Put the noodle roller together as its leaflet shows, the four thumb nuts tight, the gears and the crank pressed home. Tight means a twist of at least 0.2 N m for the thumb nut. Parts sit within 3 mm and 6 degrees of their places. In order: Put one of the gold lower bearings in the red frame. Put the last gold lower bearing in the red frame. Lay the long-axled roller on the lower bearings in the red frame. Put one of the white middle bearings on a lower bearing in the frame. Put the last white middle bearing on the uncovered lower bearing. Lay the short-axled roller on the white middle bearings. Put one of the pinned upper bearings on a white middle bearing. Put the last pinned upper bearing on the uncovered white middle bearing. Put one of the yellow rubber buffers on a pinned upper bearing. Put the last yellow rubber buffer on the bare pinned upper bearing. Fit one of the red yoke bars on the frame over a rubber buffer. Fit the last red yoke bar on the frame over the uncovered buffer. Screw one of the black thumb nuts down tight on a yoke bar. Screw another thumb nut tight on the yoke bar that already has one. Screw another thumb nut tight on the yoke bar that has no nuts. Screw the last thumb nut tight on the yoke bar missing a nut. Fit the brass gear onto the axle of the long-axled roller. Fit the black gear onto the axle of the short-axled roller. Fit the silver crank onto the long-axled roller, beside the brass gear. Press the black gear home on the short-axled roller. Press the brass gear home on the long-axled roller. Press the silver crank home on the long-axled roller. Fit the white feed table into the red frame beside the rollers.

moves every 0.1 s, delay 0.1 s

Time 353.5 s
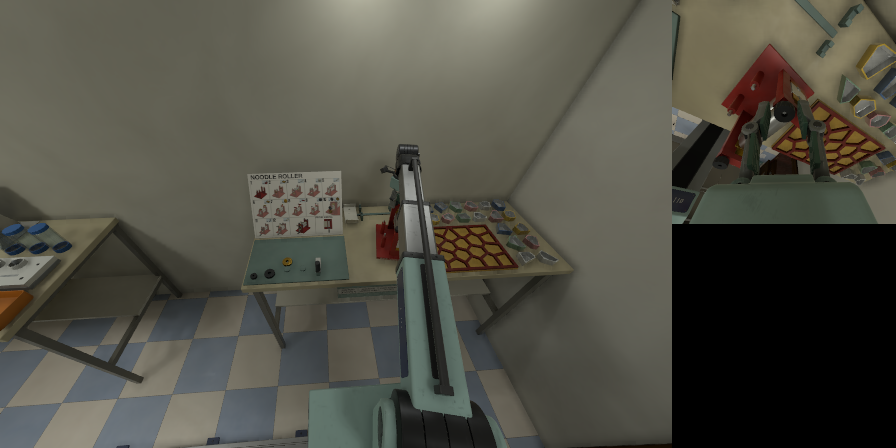C544 R566657445499600499568501573035e563604420

R500500500500426500500
R500500500500426500500
R500500500500426500500
R500500500500426500500
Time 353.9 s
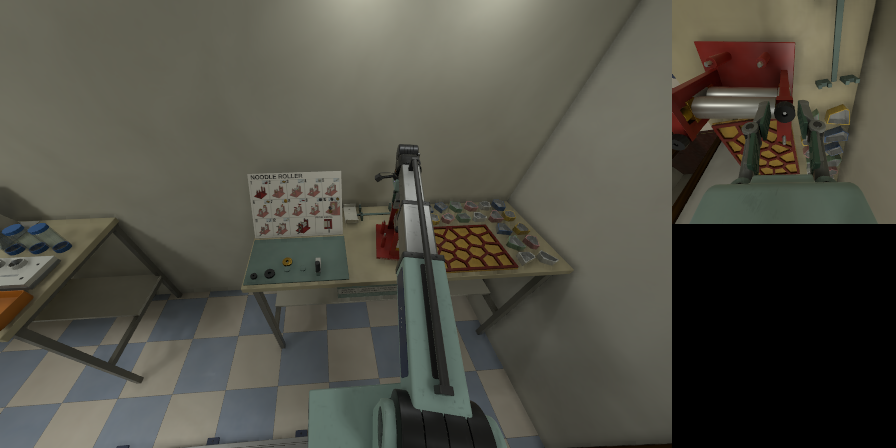C544 R566657445500600499486501599035e563604420

R501500500499426500500
R501499500499426500500
R500499500500426500500
R500500500500426500500
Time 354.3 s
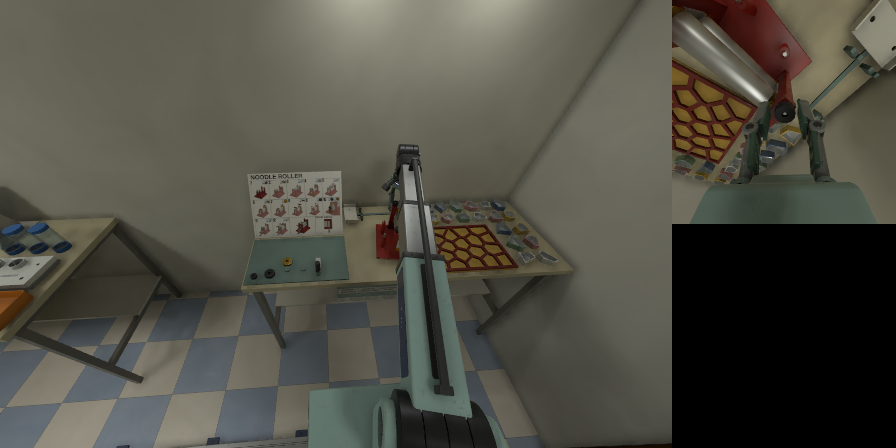C544 R566657445501600499426501567035e563604420

R500500500500426500500
R500500500500426500500
R500500500500426500500
R499499500500426500500
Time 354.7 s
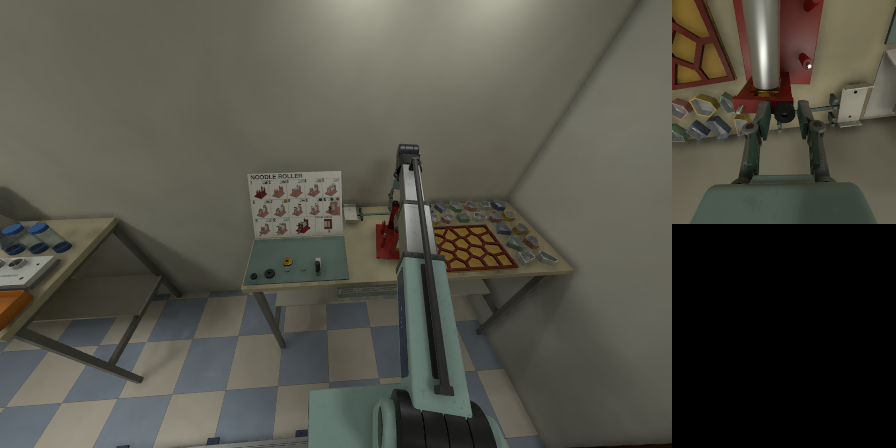C544 R566657444501600500401501484035e563603420

R500499500500426500500
R500499500500428500500
R500500500500436500500
R500500500500448500500
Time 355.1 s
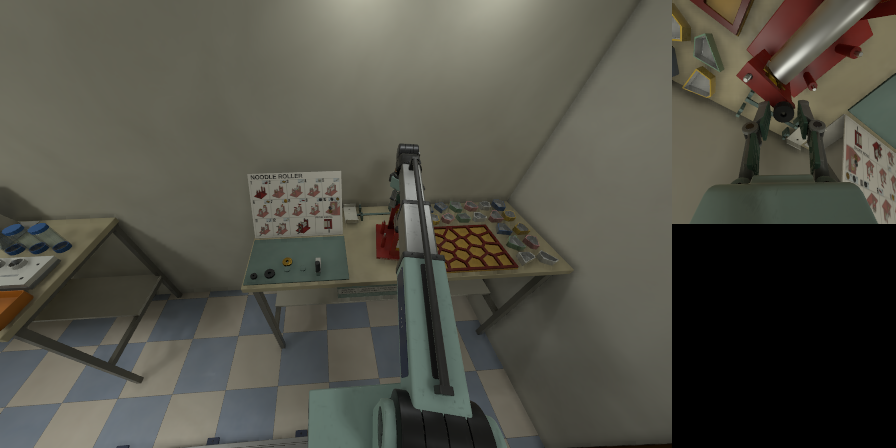C544 R566657444501600501434501425035e563603420

R500500500500466500500
hold
hold
R500500500500498500478
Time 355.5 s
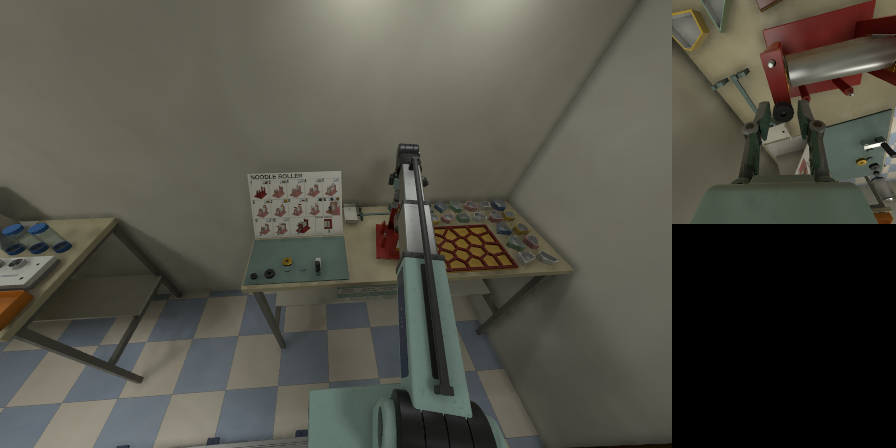C544 R566657444500600501474501403035e563603420

hold
hold
hold
R499500499500500500500
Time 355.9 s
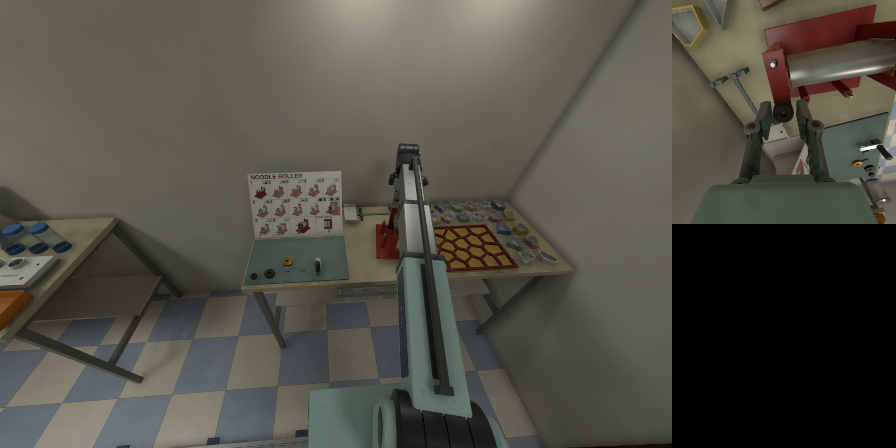C544 R566657444500600501476501403026e563603420

hold
R499500499500501500500
R500500499500510500500
R500500499500522500500
R500501499500540500500
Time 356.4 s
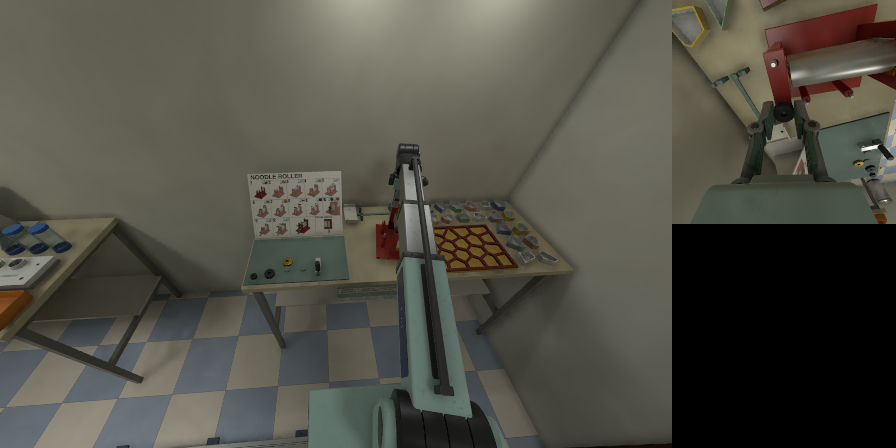C544 R566657444500600501474501403026e563603420

R500501499500555500500
R499501499500566500500
R499501499500572500500
R500501499500574500500
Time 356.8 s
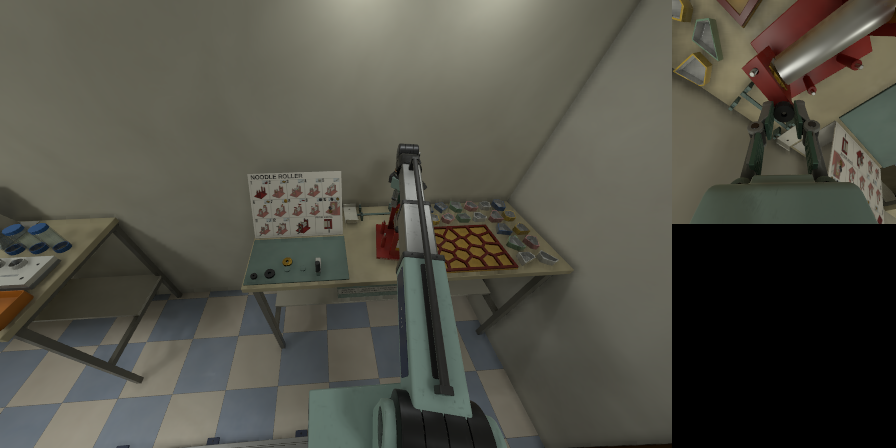C544 R566657444501600501425501434026e563603420

R500501499500574500500
R500501500500574500500
R500501500500574500500
R500501499500574500500
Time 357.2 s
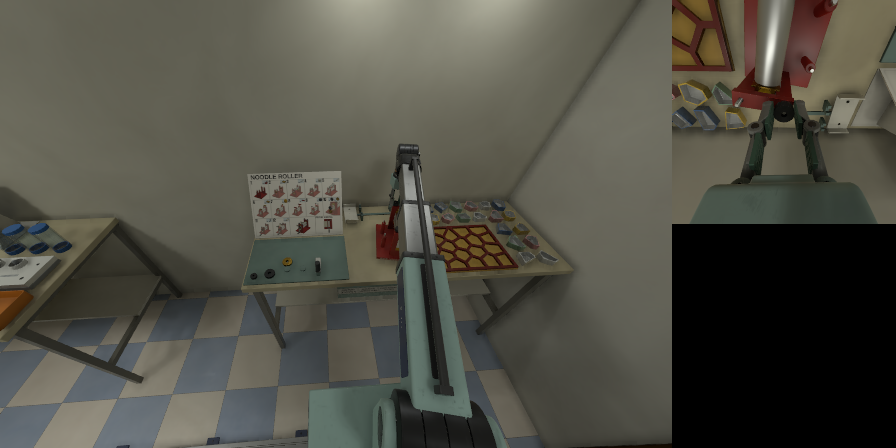C544 R566657445501600500400501497026e563603420

R500501499500574500500
R500501499500574500500
R500501499500574500500
R500501499500575500500
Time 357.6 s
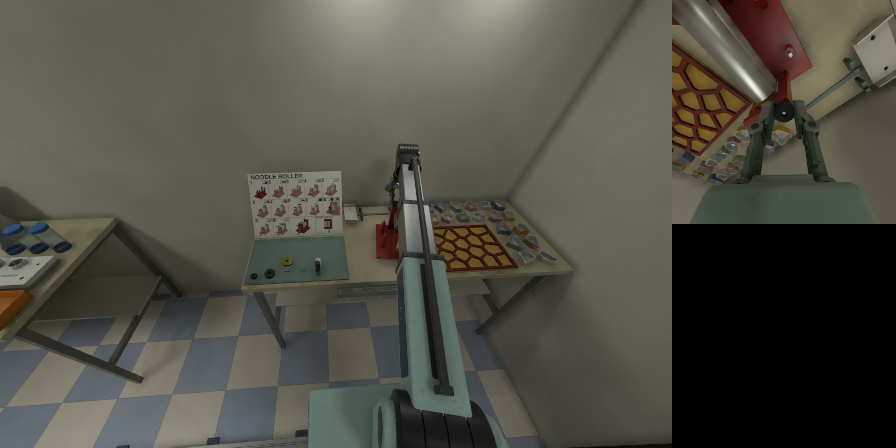C544 R566657445501600499428501569026e563603420

R501501500500575500500
R502500500500575500500
R502500499500575500500
R501500499500575500500
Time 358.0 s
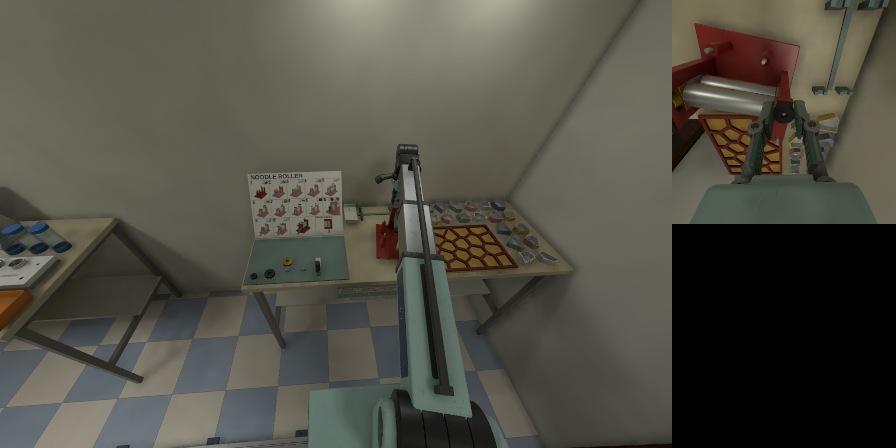C544 R566657445500600499498501600026e563604420

R500500499500575500500
R500499499500575500500
R500499500500574500500
R500499500500565500500
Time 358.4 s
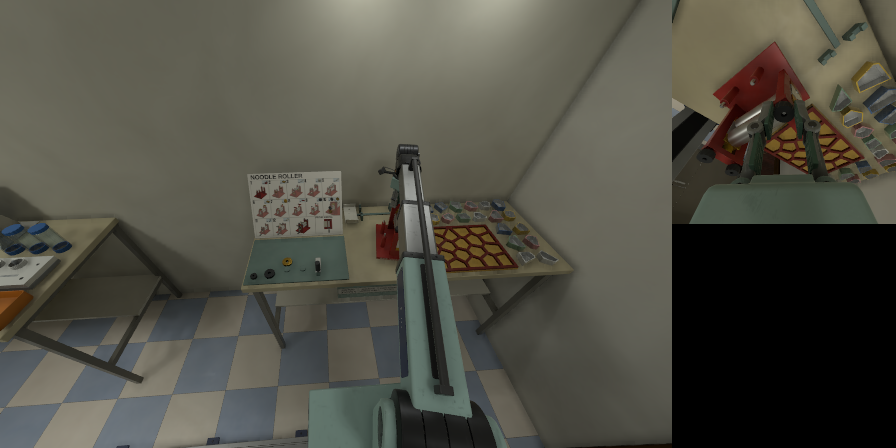C544 R567657445499600499570501572026e563604420

R500499500500553500500
R500500500500535500500
hold
hold
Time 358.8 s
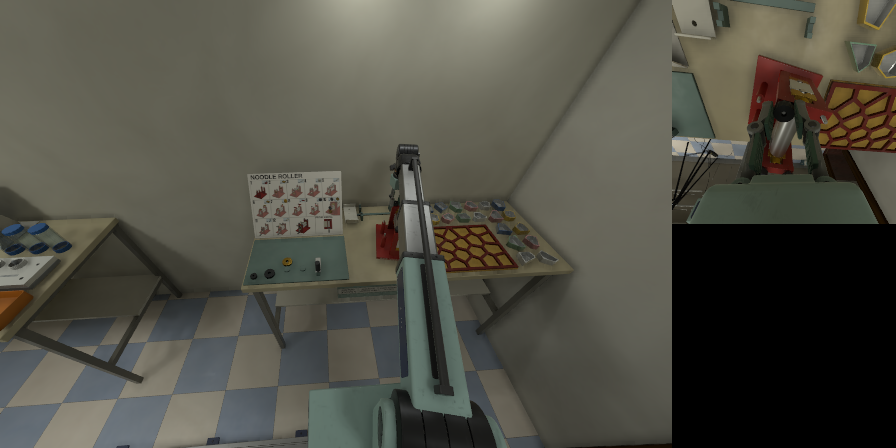C544 R567657444499600500598501518026e563604420

hold
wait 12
R500500500500500500515
R500500500500500500509
hold
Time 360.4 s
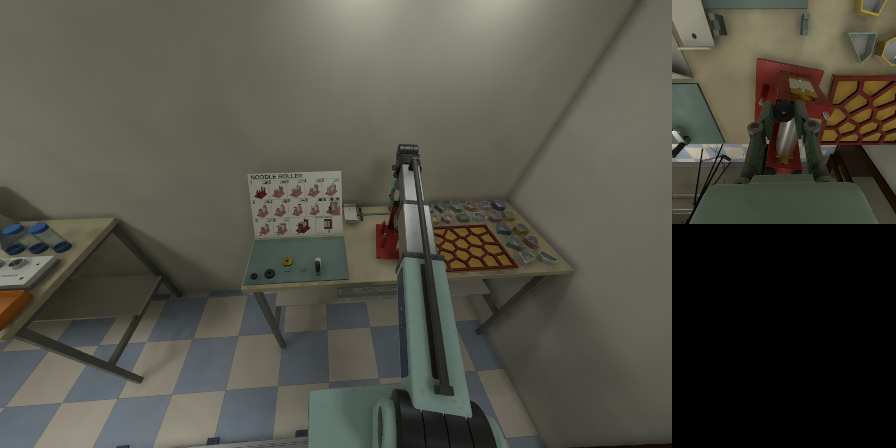C544 R567657445499600500599501511026e563604420

hold
hold
hold
R500500500500497500500
R500500500500487500500
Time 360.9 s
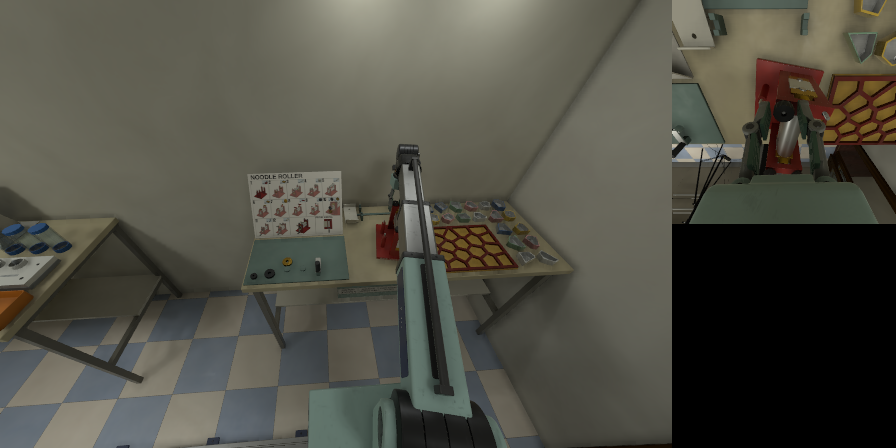C544 R567657445499600500599501511035e563604420

R500500500500474500500
R500500500500456500500
R500500500500442500500
R500499500500432500500
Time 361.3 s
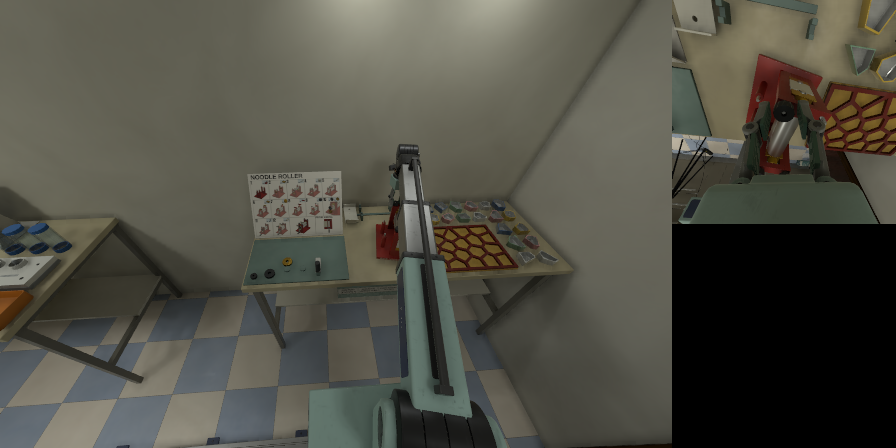C544 R567657445499600500595501532035e563604420

R500499500500429500500
R500499500500427500500
R500500500500430500500
R500500500500440500500
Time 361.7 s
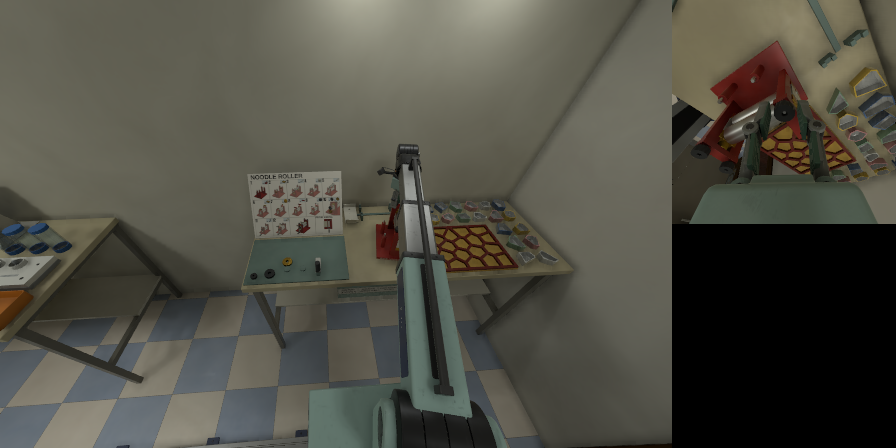C544 R566657445500600499548501588035e563603420

R500500500500454500500
R500500500500471500500
hold
hold
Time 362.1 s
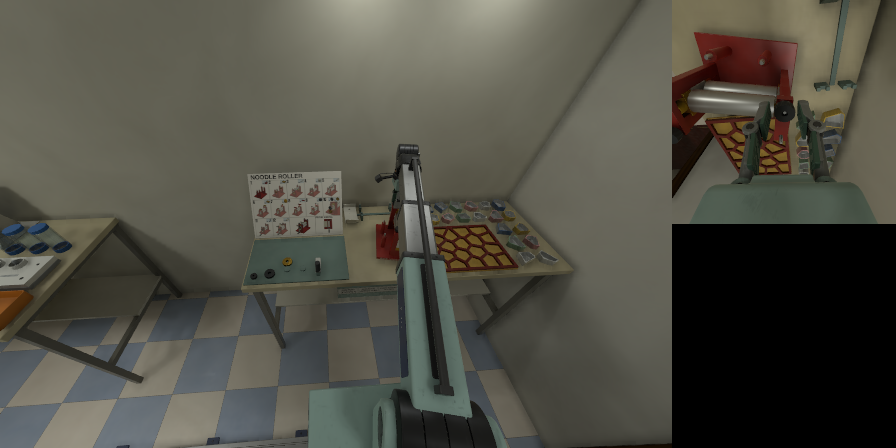C544 R566657445500600499492501600035e563603420

R500500500500499500479
hold
hold
hold
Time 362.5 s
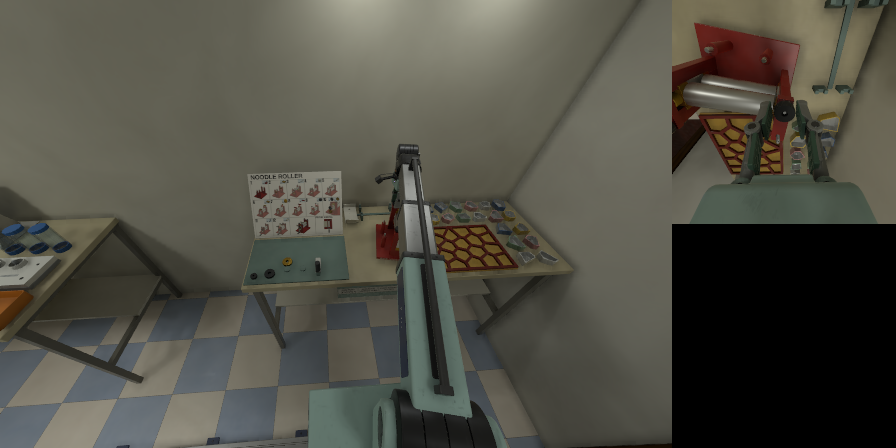C544 R566657445500600499489501599025e563603420

R500500499500503500500
R500500499500513500500
R500500500500527500500
R500500500500546500500
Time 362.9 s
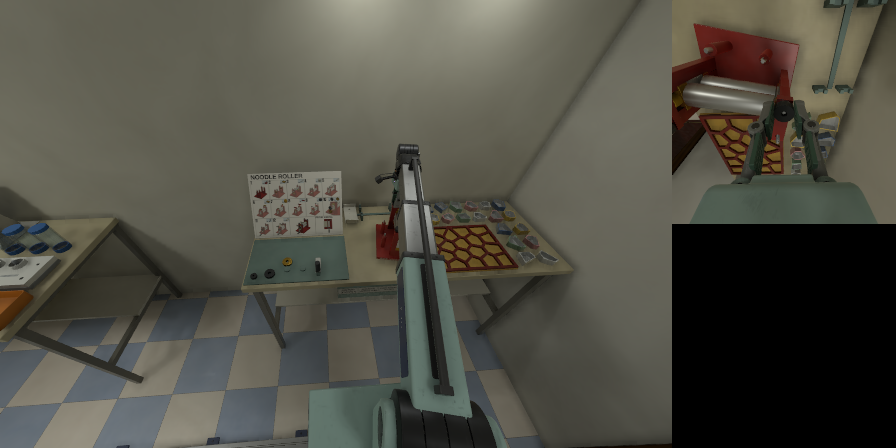C544 R566657445500600499491501600025e563603420

R500500500500560500500
R500500500500569500500
R500500499500573500500
R500500499500574500500
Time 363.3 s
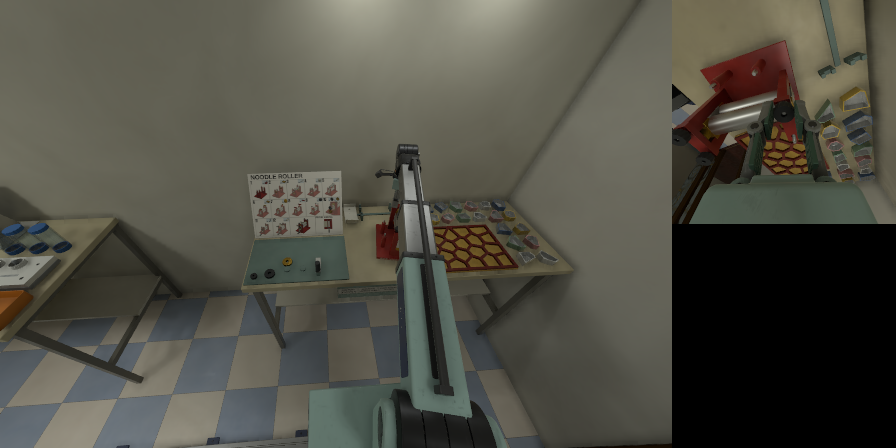C544 R566657445500600499543501590026e563603420

R500500499500571500500
R500500500500561500500
R500499500500548500500
R500499500501530500500
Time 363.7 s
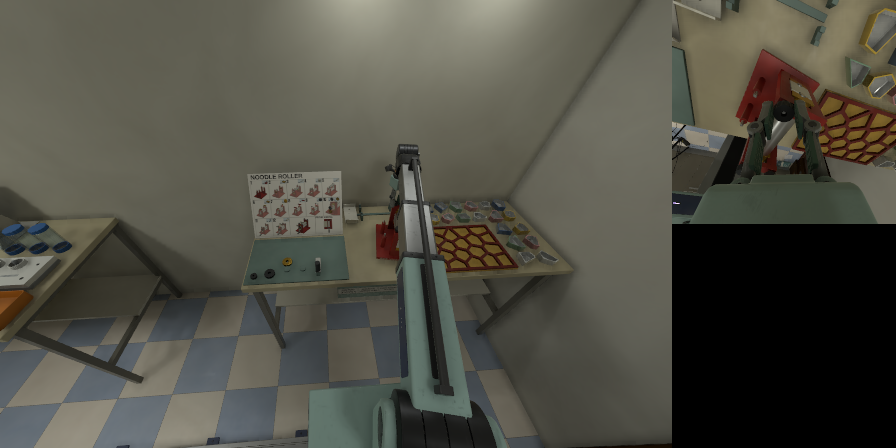C544 R567657445499600499596501530025e563604420

hold
hold
hold
hold
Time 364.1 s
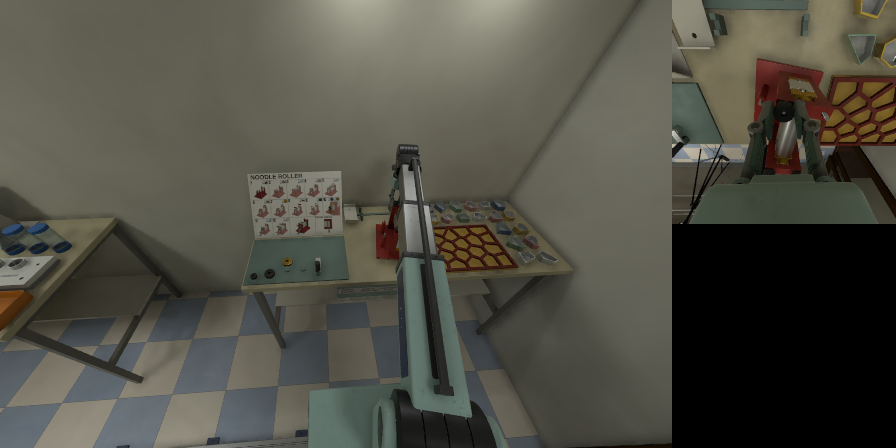C544 R567657445499600500599501512025e563604420

hold
hold
hold
hold
R500498500
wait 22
R501498500500501500500
R501499500500502500500
R501499500500503500500
R501499500500504500500
R501499500500505500500
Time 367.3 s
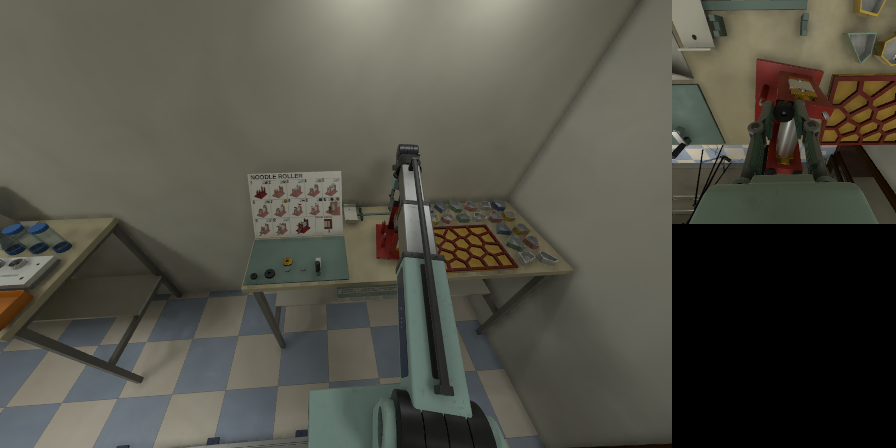C544 R567657445499600500599501510025e563604420

hold
R501499500500504500500
hold
hold
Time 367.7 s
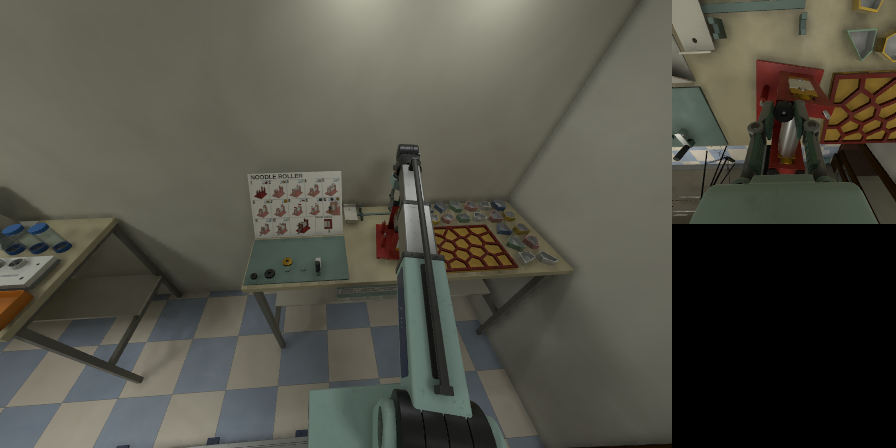C544 R567657445499600500600501507025e563604420

hold
hold
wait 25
R501498500500500500514
R501498500500500500513
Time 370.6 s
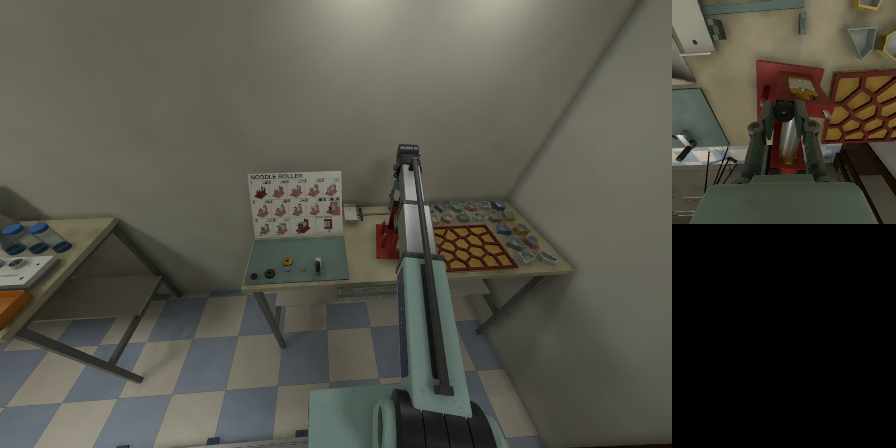C544 R567657444499600500600501506025e563604420

hold
R500499500
hold
hold
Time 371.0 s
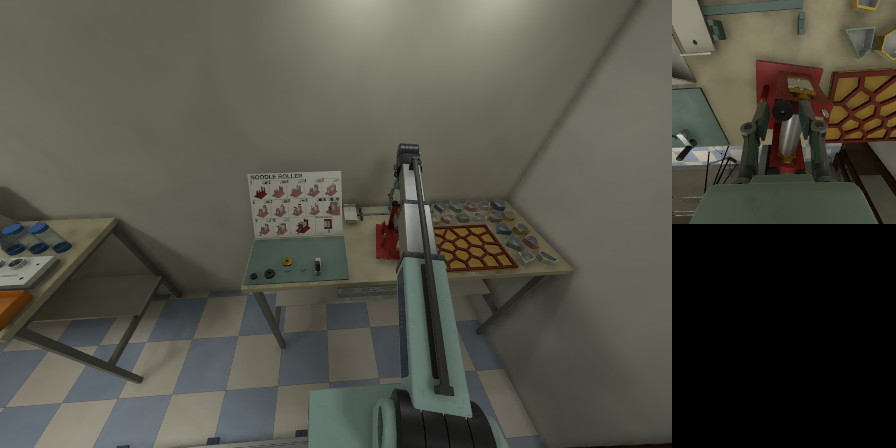C544 R567657445499600500600501506038e563603420

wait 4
R499501500
hold
hold
R500500500500480500500
R500499500500459500500
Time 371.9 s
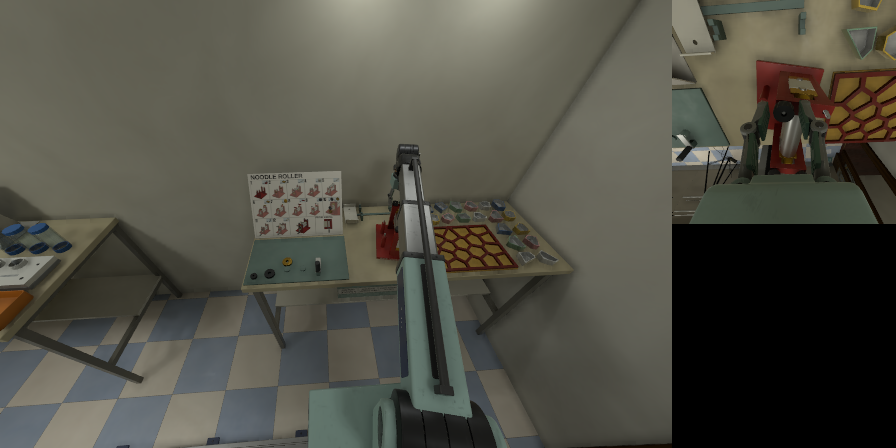C544 R567657445499600500600501506038e563604420

R500498500500441500500
R500498500500434500500
R500498500500432500500
R500499500500432500500
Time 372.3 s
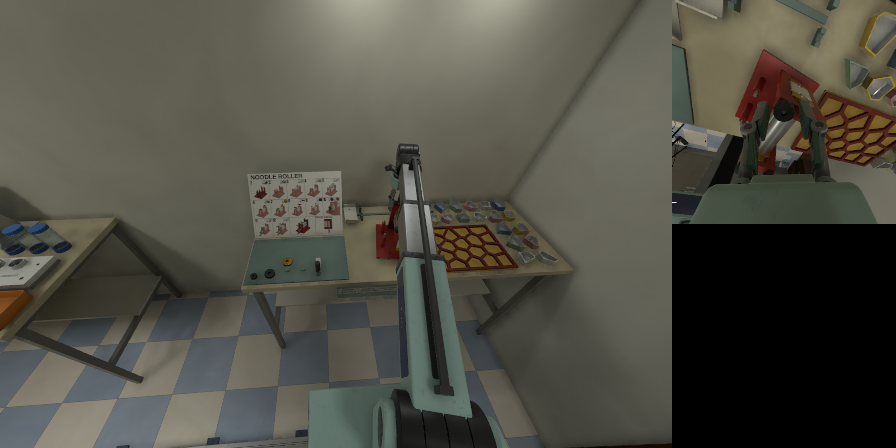C544 R567657445499600500585501553038e563603420

R501499500500431500500
R501499500500431500500
R501498500500431500500
R500498500500431500500
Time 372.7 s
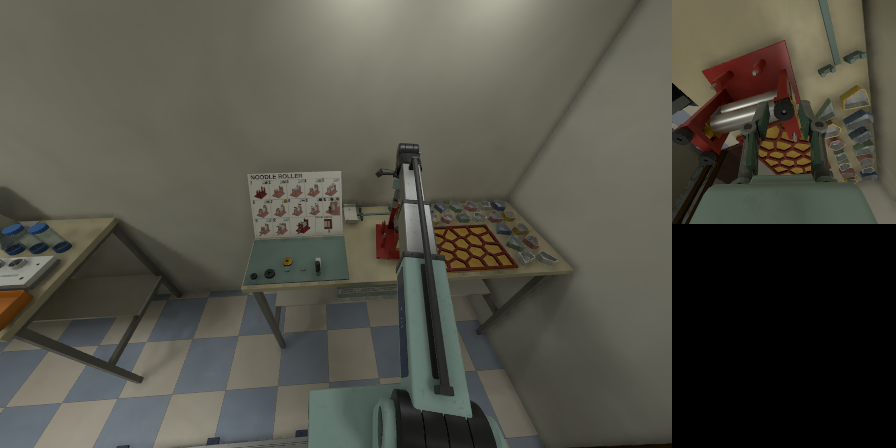C544 R567656445500600499518501598038e563603420

R500498500500431500500
R500499499500431500500
R500499499500431500500
R500499500500431500500
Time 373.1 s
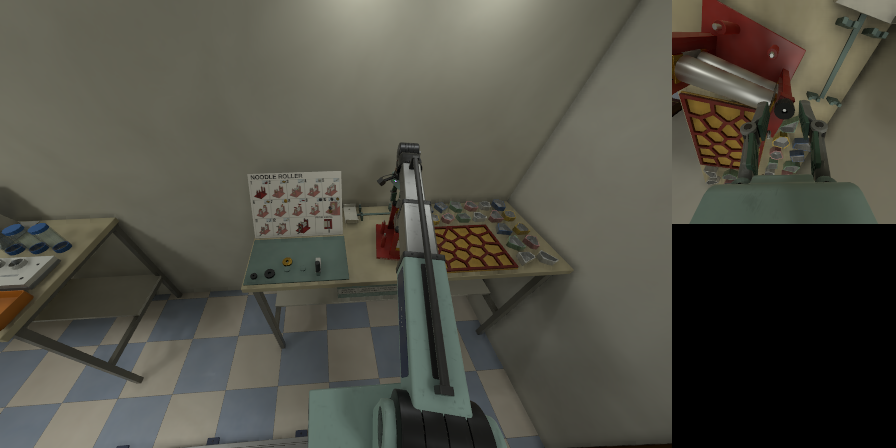C544 R566656445500600499447501585038e563602420

R500499500500431500500
R500499500500431500500
R500499500500431500500
R499498500500435500500
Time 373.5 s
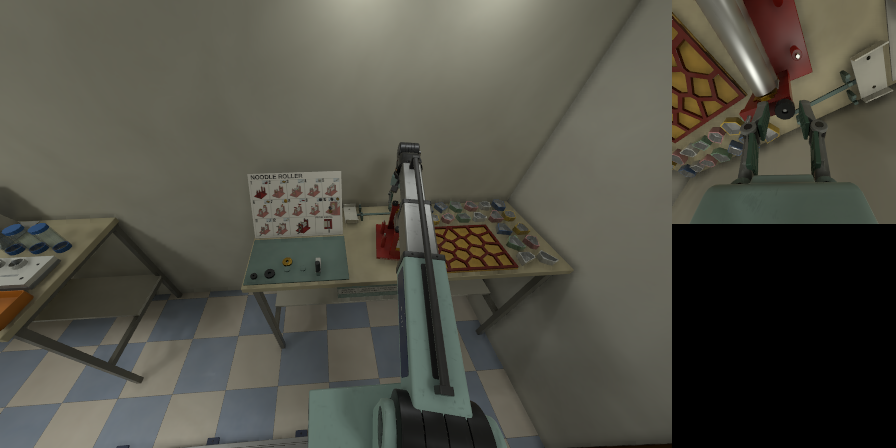C544 R566656445501600499407501536038e563602420

R499495500500452500500
R498491500500471500500
R494488498500485499500
R487488494500490500500
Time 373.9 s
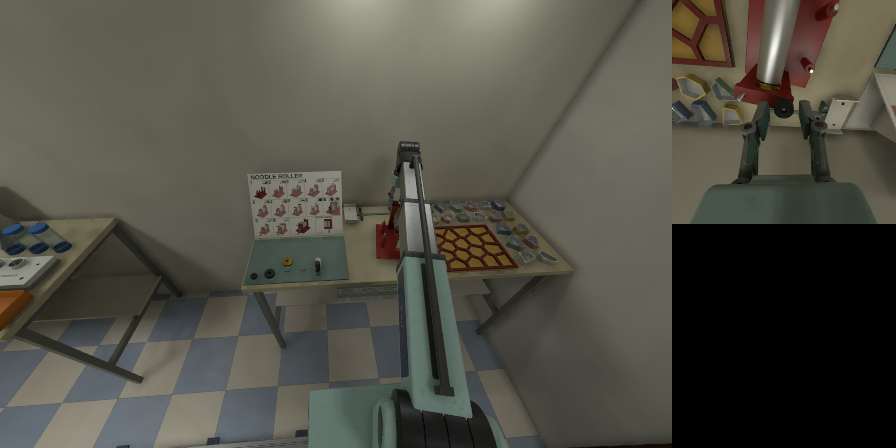C544 R566654444501600500402501479038e563601420

R473491487500486500500
R460494481500481500500
R451497476500477500500
R447499475500475500500
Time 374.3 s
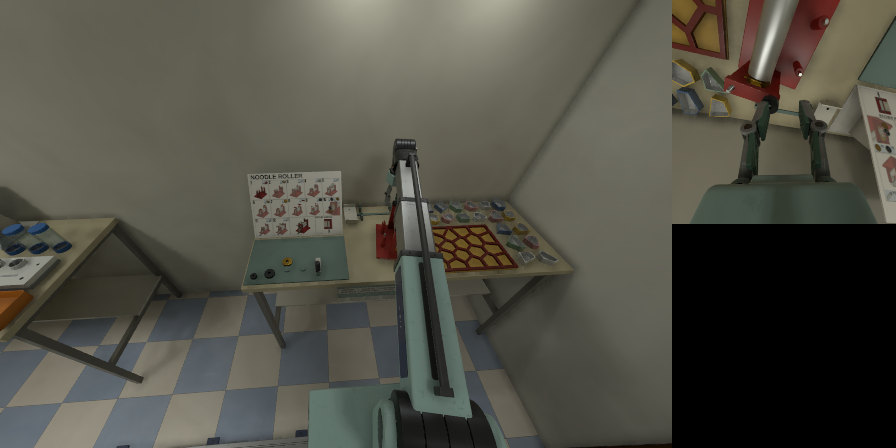C544 R559651441501600500406501465038e557598417

R446499474500474500500
R445499474500473500500
R444499473500473500500
R443500472500473500505
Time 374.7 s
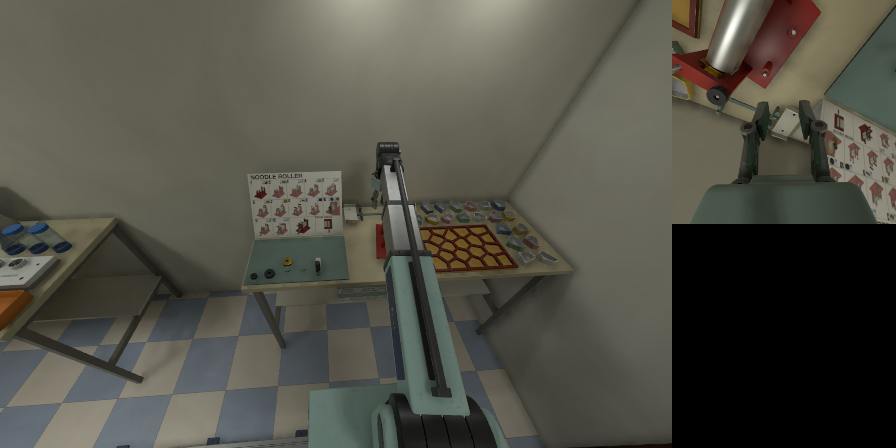C544 R541651432501600501422502438038e539598407

R443500473500474500500
R443501474500474500500
R443504475500474501497
R443507475500473501500
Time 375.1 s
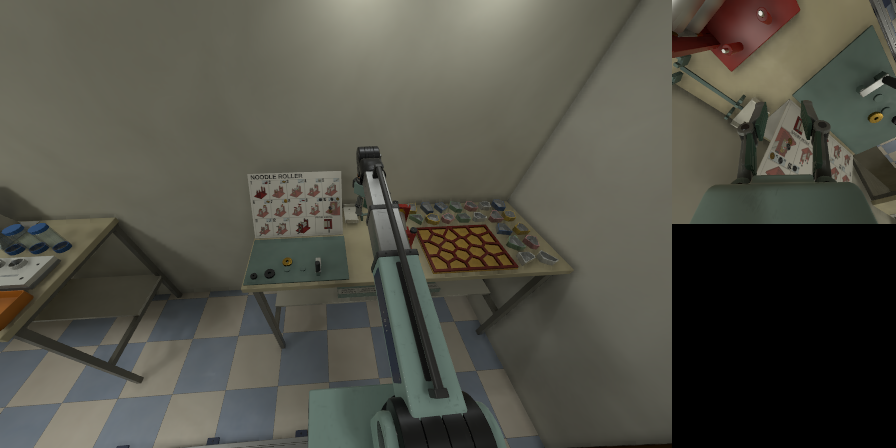C544 R525651425502600501440502420043e527598400

R442510474499473501500
R441511473500474500500
R440512472500474500500
R440512471500474500500
